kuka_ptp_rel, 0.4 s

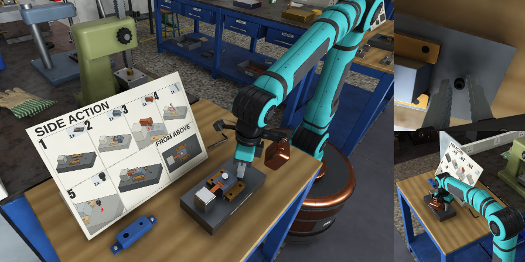R joints 24 2 106 0 71 -119, 610 -249 57, 0 0 -100, -100 -9 0, 21. Base. Camera 1114 -205 603, -72 -27 -64, -36 93 3

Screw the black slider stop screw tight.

PTP_REL {A1 0.01, A2 -0.04, A3 0.10, A4 0.01, A5 -0.15, A6 34.36}
GRIP(0.0)
